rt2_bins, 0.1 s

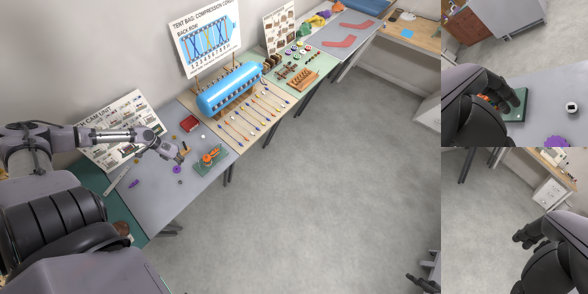R 455 -425 329, 0 0 -100, 100 0 0, 96, tips 15 -12 123, 26 105 124, 5 106 125, -16 106 122, -40 102 103. L 271 458 127, 0 0 -100, -51 86 0, 57, tips 15 -11 124, 24 -83 125, 5 -83 125, -11 -40 66, -27 -38 59. Base. Head 45 62. Camera 205 46 916, 33 33 -88, 71 -71 0

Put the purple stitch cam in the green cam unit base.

0 128 128 128 128 128 128 0 128 128 128 128 128 128 128 128 128 128 128 128 128 128 128 127 129 120 128 128 125 103 128 128 128 128 128 128 128 128 128 128 128 128 128 128 128 128 128 128 128 128
